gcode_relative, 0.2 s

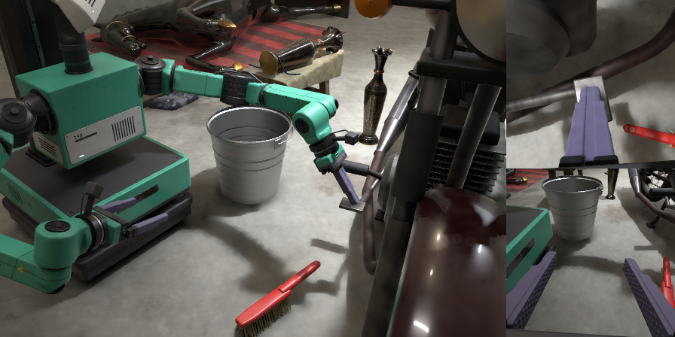R 411 -108 322, -17 93 -33, 99 15 -7, 80. L 691 306 254, 57 10 -81, 17 -99 0, 0. Camera 1084 -552 921, -54 65 -54, 76 64 0

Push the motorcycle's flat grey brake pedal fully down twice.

T1 G91 G1 X0.0 Y-0.1 Z0.0
T2 G91 G1 X-0.4 Y0.2 Z-20.6
